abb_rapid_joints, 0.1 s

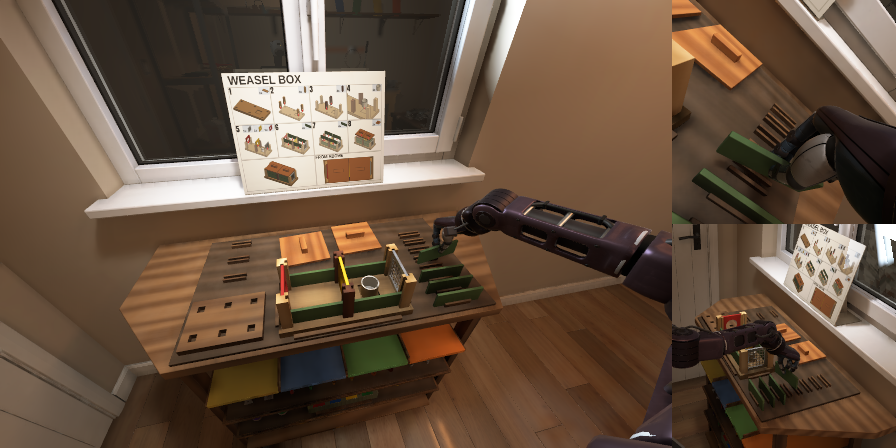R joints 109 74 -116 95 78 -48 28, 531 -384 97, 0 0 -100, 100 -2 0, 3, tips 11 29 105, 20 44 106, 5 47 105, -9 34 51, -18 33 47. Torso joints 574. Base. Head -12 36. Camera 136 -22 511, 79 -17 -59, -21 -98 0
MoveAbsJ [109.3,73.7,-116.1,94.6,78.0,-48.1,28.0], vmax, fine, tool0;
g_MoveTo 3.2;
Set_thumb [11.4,29.4,104.7];
Set_index [20.2,43.5,105.9];
Set_middle [5.3,46.8,105.4];
Set_ring [-8.6,34.0,51.4];
Set_little [-17.5,33.0,46.8];
Set_torso [573.9];
Set_base [0.0,0.0,0.0];
Set_head [-12.2,36.1];

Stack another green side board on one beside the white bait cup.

MoveAbsJ [114.7,74.3,-112.3,100.2,78.5,-57.7,31.1], vmax, fine, tool0;
g_MoveTo 0.0;
Set_thumb [13.4,37.3,102.4];
Set_index [19.8,42.3,104.1];
Set_middle [5.1,44.6,104.4];
Set_ring [-8.6,35.0,49.4];
Set_little [-17.5,34.0,45.8];
